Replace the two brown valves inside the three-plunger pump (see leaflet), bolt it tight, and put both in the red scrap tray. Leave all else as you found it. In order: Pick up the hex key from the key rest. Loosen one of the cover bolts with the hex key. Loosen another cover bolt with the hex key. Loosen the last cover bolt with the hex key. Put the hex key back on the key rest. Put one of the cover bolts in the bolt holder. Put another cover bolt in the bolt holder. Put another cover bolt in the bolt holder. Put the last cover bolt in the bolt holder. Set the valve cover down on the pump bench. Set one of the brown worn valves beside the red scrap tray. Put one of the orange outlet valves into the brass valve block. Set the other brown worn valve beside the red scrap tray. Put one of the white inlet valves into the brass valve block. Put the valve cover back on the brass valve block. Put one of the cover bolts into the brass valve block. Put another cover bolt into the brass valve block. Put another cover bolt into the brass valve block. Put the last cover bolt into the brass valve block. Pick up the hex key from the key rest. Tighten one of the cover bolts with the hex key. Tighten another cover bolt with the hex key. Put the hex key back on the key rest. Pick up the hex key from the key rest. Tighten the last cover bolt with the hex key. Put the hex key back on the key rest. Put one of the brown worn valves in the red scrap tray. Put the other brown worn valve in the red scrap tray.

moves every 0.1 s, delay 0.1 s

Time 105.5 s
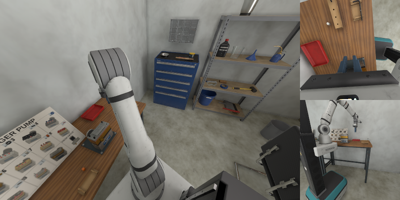C541 R423626381498600500588502452017e472529311 E449540

R486496440499510500500
R488503443499510500500
R489510449500508500500
R491515463500506500500
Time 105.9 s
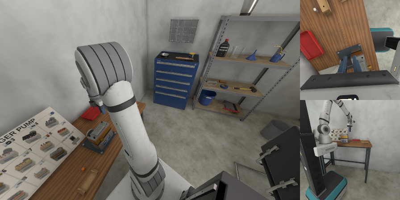C541 R418626358498600500581502441017e475524299 E449540

R495517480
R498514493499501500500
R500508499
hold
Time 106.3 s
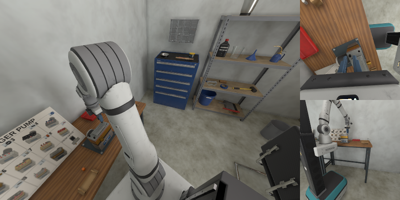C541 R417632353498600499579501438017e474524298 E449540

hold
hold
hold
R500504500
R500508501
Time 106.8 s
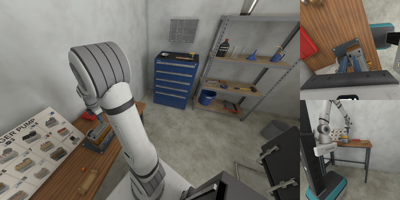C541 R417632353498600499579501439017e473524299 E449540

R500510500
R500510499
R500508499
R500506500
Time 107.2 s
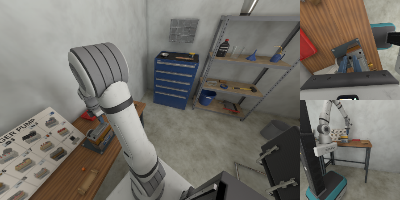C541 R417636353498600499579501439017e472525300 E449540

R501503500
hold
hold
hold
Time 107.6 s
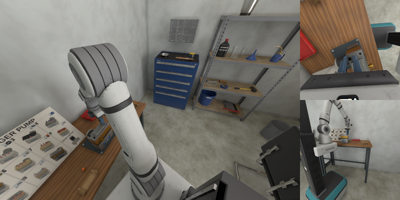C541 R417637353498600499579501439017e472525300 E449540

R500500500500500500483
hold
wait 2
R500499500
hold
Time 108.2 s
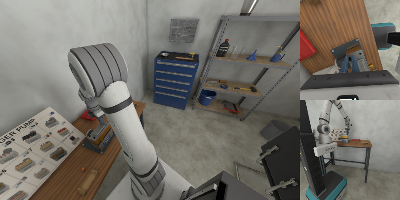C541 R417637353498600499579501439009e472525300 E449540

R500499500500497500500
R500499500500481500500
R500499499500463500500
R499499499500450500500
R499499500500445500500
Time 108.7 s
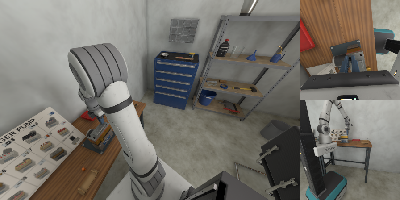C541 R417637353498600499595501468009e472525300 E449540

R500499499500443500500
R500499499500447500500
R501498499500466500500
R500497499500486500500
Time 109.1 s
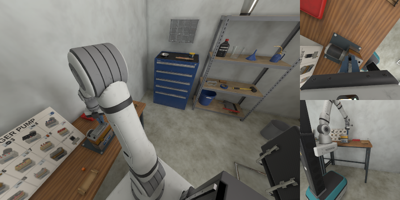C541 R417637352499600498591501541009e472525300 E449540

R500497499
hold
hold
hold
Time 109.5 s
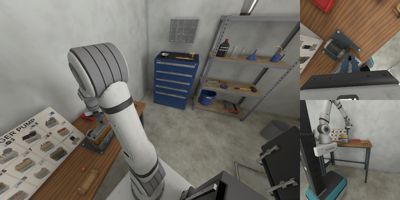C541 R417636352499600498589501545009e472525300 E449540

R500490501
R500480501
R500474500
R500475499
R499475500
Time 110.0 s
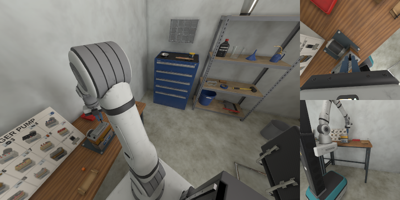C541 R416628352499600498589501545009e475523297 E449540

R500474501
R501474504500501500500
R503475511499502500500
R506479529500506500500
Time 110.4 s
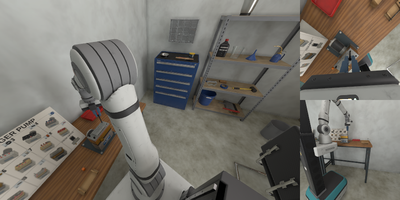C541 R417618353499600498590501544009e478522294 E449540

R509484546500510500500
R511493559500512500500
R512500564500513499500
R511506565500514499500
